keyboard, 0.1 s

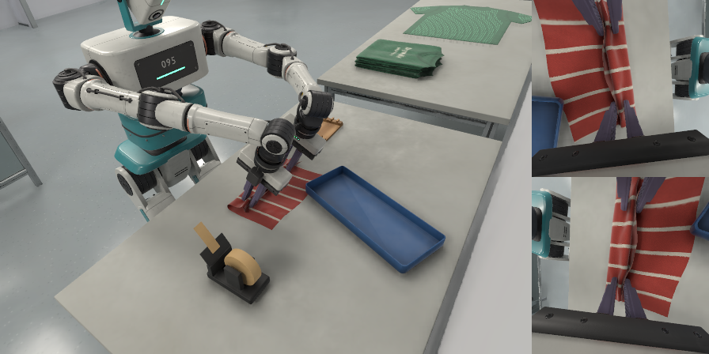R -92 639 694, -34 91 25, 72 42 -55, 17. L 5 639 825, -34 91 25, -72 -42 54, 17. Base. Camera 659, -5 63 77, 100 8 0

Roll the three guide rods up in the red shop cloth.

R> d1 r1 z3 L> d1 r1 z3
